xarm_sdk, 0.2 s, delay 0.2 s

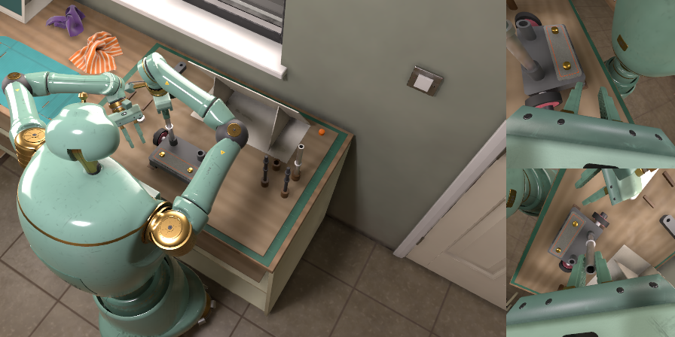R 428 60 1051, 0 1 -100, 65 76 1, 17. L 345 147 910, -38 -66 -65, -87 50 0, 30. Base. Camera -167 -631 2248, 41 25 -88, 52 -85 0
right.set_servo_cartesian([428.5, 59.5, 1050.5, 179.4, -0.4, 139.6])
right.set_gripper_position(135)
left.set_servo_cartesian([344.8, 147.0, 909.6, -179.6, -49.8, -120.3])
left.set_gripper_position(231)
base.move(0.0, 0.0, 0.0)

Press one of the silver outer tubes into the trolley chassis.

right.set_servo_cartesian([427.0, 59.1, 1042.4, 179.6, -0.6, 139.7])
right.set_gripper_position(0)
left.set_servo_cartesian([344.8, 146.8, 909.6, -179.6, -49.8, -120.3])
left.set_gripper_position(236)
base.move(0.0, -0.1, 0.0)
